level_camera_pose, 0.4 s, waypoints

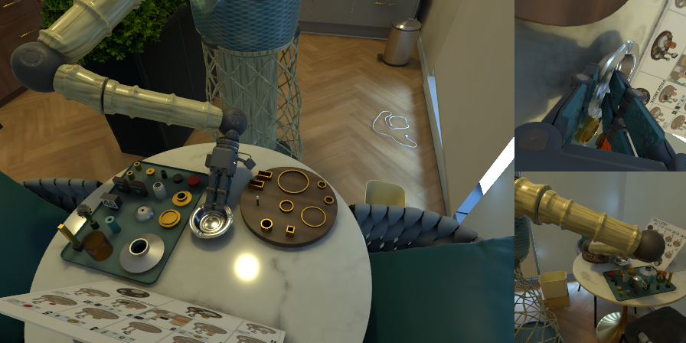R -127 641 494, -19 57 -80, -13 -82 -56, 16. Camera 1431, -2 72 69, 100 3 0
R468660373481557420487418444016

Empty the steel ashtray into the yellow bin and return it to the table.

R468664374481557420487418444008
